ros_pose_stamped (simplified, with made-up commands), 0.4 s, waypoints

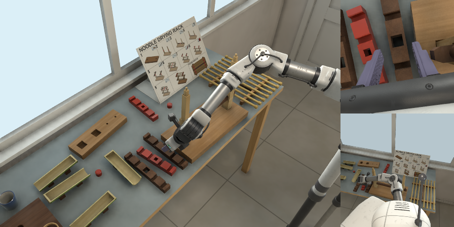R 551 590 71, 47 16 -87, 33 -94 0, 48. Base. Camera -162 963 1100, 61 -32 -72, -47 -88 0
pose: {position: {x: 0.5510, y: 0.5904, z: 0.0715}, orientation: {x: -0.952, y: -0.160, z: -0.256, w: 0.042}}
gripper: {position: 0.0480}
base: {forward: 0.0000, left: 0.0000, turn_left: 0.000}

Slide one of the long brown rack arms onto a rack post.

pose: {position: {x: 0.5415, y: 0.5910, z: 0.0329}, orientation: {x: -0.952, y: -0.160, z: -0.256, w: 0.042}}
base: {forward: 0.0000, left: 0.0001, turn_left: 0.000}
